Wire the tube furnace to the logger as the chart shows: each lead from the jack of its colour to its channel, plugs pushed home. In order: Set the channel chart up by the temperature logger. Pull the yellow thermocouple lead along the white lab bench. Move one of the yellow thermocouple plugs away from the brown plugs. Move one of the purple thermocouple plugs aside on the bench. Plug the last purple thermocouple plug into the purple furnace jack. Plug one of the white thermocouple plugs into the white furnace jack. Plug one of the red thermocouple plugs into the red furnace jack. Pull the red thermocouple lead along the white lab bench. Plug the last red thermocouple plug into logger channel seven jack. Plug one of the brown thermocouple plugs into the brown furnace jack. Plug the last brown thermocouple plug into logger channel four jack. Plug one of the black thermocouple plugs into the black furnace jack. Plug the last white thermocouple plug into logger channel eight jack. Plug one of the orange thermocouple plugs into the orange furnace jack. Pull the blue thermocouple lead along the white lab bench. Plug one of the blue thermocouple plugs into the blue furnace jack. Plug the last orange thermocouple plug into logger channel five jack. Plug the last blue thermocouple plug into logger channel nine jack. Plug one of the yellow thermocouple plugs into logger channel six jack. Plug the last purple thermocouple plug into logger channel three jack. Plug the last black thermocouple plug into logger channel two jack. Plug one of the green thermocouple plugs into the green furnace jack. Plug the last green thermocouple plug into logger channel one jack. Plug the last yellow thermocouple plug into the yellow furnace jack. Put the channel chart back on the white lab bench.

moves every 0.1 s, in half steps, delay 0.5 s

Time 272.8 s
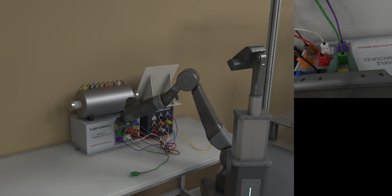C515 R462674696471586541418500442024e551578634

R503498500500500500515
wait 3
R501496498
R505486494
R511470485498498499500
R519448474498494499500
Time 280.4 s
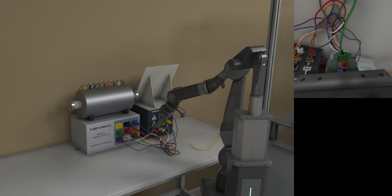C515 R519656691457587526446499416024e601561620

R475532558502512501500
R476520537502506501500
R483510520
R493504510
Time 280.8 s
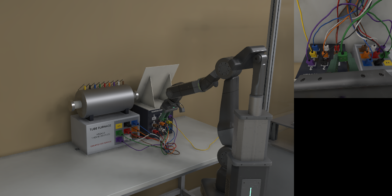C515 R525657716468587537423499436024e591563631

hold
hold
hold
R501498498
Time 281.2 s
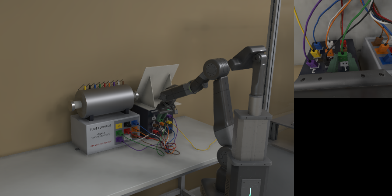C515 R520662728471587540418499442024e583566638

hold
R501496496
hold
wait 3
R500500500
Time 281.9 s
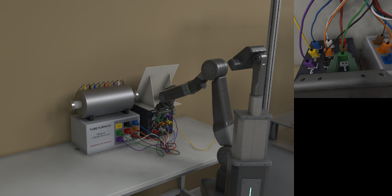C515 R519663728471587540418499442024e583566639

R499500502501500498500
R498500503
R496500505
R495500506
R495498506
R495498506
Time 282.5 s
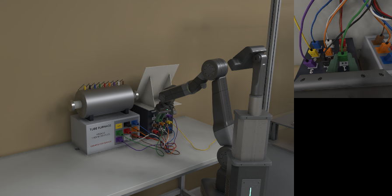C515 R519663728471587540418499442024e582566639

R498498506
R499498504
hold
hold
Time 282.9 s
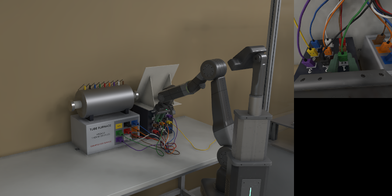C515 R518663729471587541418500442024e581567640

hold
R499500502
R498500506
R496500509
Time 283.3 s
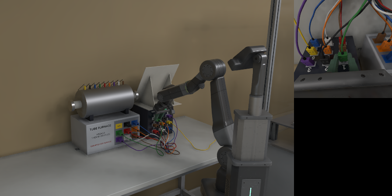C515 R517663731471587541418500442024e581567641

R495500511
R493498510
R493498510
R491500513
R489500515
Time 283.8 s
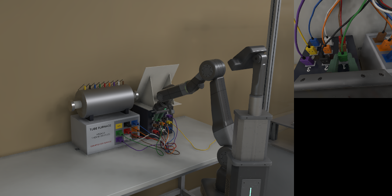C515 R517663731471587541418500442024e580567641

R491500513
hold
hold
R499502502
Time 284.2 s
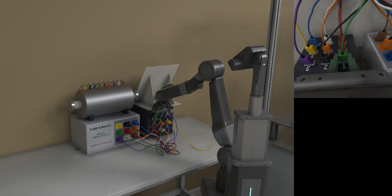C515 R516663733472587540418500442024e579568643

R505502496
R506502495
hold
hold
R503498500500500500500
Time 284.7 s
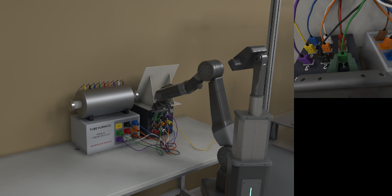C515 R515663733472587540418500442024e579568643

hold
hold
hold
hold
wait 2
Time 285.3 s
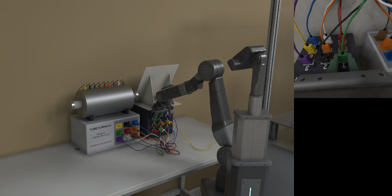C515 R516663733471586541418500442024e579568642

hold
R503498500500500500515
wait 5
R502496497
R507486490498502499500
R518474486498506499500
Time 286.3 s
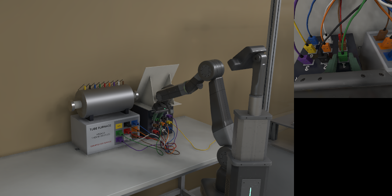C515 R516663733471586541418500442039e579568642

R545464486500516500500
R576464491500526500500
R609478507500534500500
R626498520500540500500
R631514524500542500500
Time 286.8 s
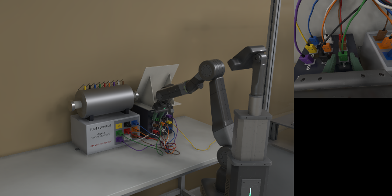C515 R517660732472587541417500444039e581567640

R630522522500542500500
R630522522500542500500
R632522522501542498500
R636522524501542498500
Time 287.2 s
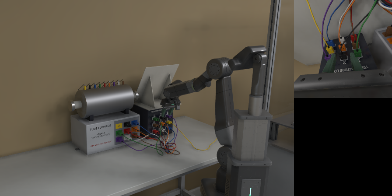C515 R538656733482587546406499465039e590564635

R637524526501544498500
R636528524498544499500
R631530524498542499500
R628530524501542498500
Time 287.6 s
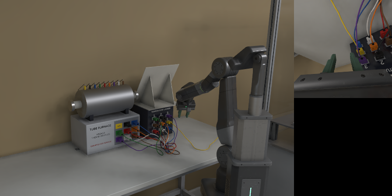C515 R565660738496587550400499494039e595563634

R626528525501542498500
R616536527501540498500
R603544528501538498500
R576552525501530498500
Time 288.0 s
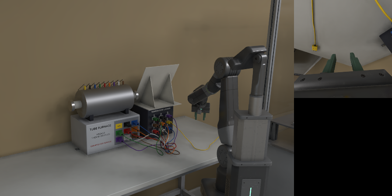C515 R593666743512587548403499525039e598564640

R547550520501520498500
R525540513501512498500
R511526508500506500500
R503512502500502500500
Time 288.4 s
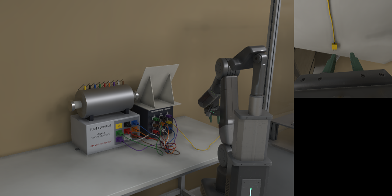C515 R618674748525587543415499552039e601567651

hold
hold
hold
R500506500
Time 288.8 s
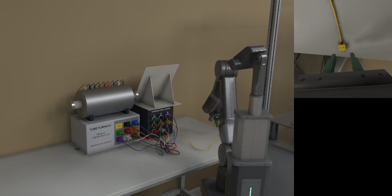C515 R625683752530587540421500561039e602571661

R503514500
R506528502500498500500
R508538506501496498500
R510542507
R508536506500498500500
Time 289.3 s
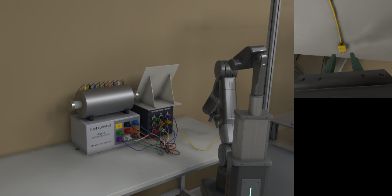C515 R625683752530587540421500561039e602571662

R505522504
R503512500
hold
hold
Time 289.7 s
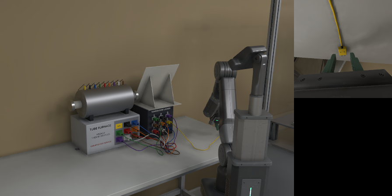C515 R626690753530586540420500560039e603574667

hold
R500498500500500500461
hold
hold
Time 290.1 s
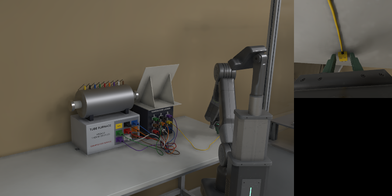C515 R627695754530587540419500559039e603576670

hold
hold
hold
hold
hold
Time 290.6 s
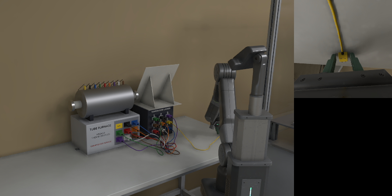C515 R627695754530587540419500559036e603576671

R499488494
R497472490500498500500
R489446485500496500500
R477426481500492500500
R456416465500488500500
R434418452500484500500
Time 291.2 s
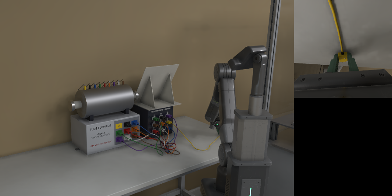C515 R627694754530587540419500559024e603575670

R411434443500478500500
R396454442500476500500
R391470443500476500500
R389476442499474502500
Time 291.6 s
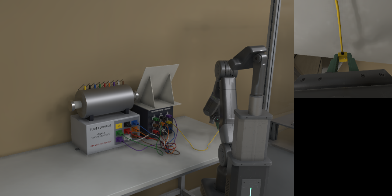C515 R622680749527587542416500554024e602569656

R386480442499474502500
R384484443499474502500
R381488446499474502500
R382488449499474502500
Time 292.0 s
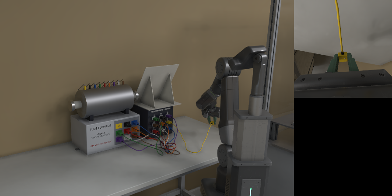C515 R601669738521586547408500540024e599563638

R380490447499474502500
R380490445499474502500
R381488443499474502500
R382486444499474502500
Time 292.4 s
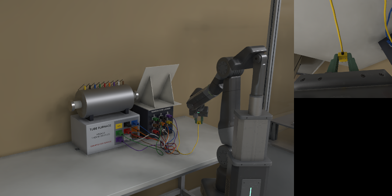C515 R577665726511586549402500522024e599562628

R382486444499474502500
R382486444499474502500
R382484441500474500500
R380484440500474500500
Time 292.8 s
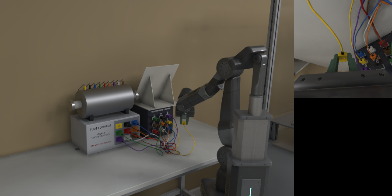C515 R552663714502586550400500504024e597562624

R381482443499474502500
R382480449499474502500
R383482450499474502500
R383486447499474502500
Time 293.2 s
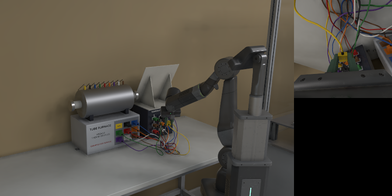C515 R527659702493586550401500485024e593562624

R380490447500474500500
R380494455500474500500
R394512480499474502500
R413530508499476502500
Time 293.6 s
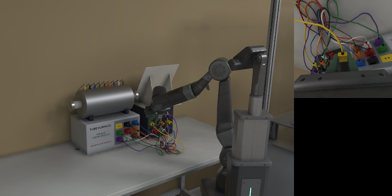C515 R502655690484587547406500467024e584564624

R441538534499484502500
R463534545499490502500
R477520538
R487508525
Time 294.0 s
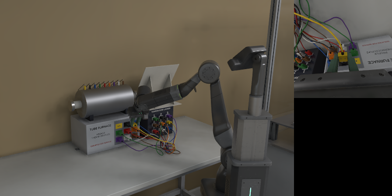C515 R477655681475587543413500450024e570568624

hold
R500498503
hold
hold
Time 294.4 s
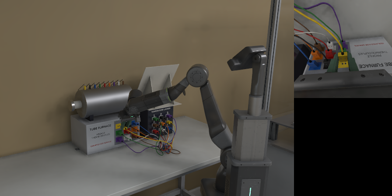C515 R467662689471587540418500442024e559573629

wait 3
R502500501
hold
hold
R503498500
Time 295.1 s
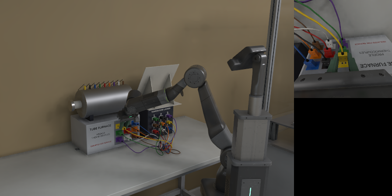C515 R466662690471587540418500443024e558573630

hold
R500498503502498501500
R497500508
R497500510
R497500510
R496498509
R495498506
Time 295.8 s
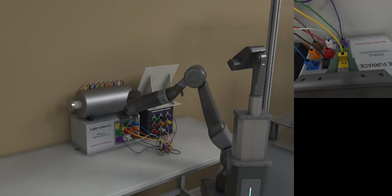C515 R466662690471587540419500442024e558573630

R496498505
hold
hold
hold
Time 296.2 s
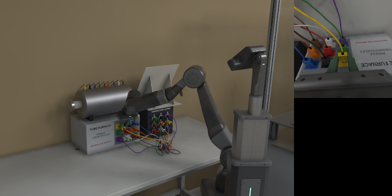C515 R465663693471587540419500442024e557574631

R500498503
R498498506
R497498508
R496500509
R495500511
R493502512
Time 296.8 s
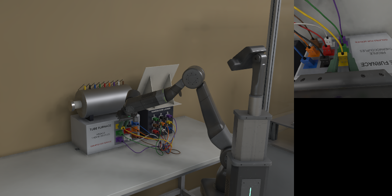C515 R464663693471587540419500442024e556575631

R491502513
R489502515502500501500
hold
hold
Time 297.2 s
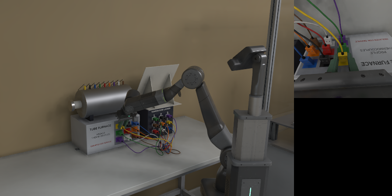C515 R464663694471587540419500442024e555575632

R499500504
R504500498
hold
R504500498
